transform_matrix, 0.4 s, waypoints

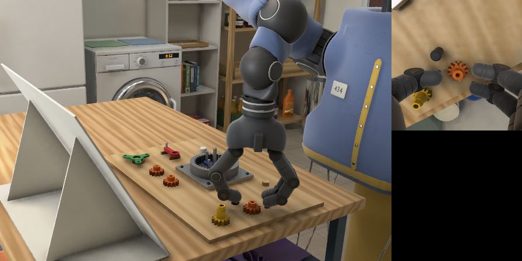R 671 225 29, 0 0 -100, -84 55 0, 39, tips 0 -32 158, 15 30 160, -15 30 160. Camera 1212 891 450, -50 -81 -31, -86 51 3
matrix: -0.548 -0.837 0.002 0.671 -0.837 0.548 0.004 0.225 -0.004 0.001 -1.000 0.029; gripper: 0.039; thumb: 0.000 -0.032 0.158; index: 0.015 0.030 0.160; middle: -0.015 0.030 0.160

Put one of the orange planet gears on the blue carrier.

matrix: -0.548 -0.837 0.002 0.670 -0.837 0.548 0.005 0.225 -0.005 0.001 -1.000 0.019; gripper: 0.016; thumb: 0.000 -0.019 0.158; index: 0.015 0.019 0.160; middle: -0.015 0.018 0.160
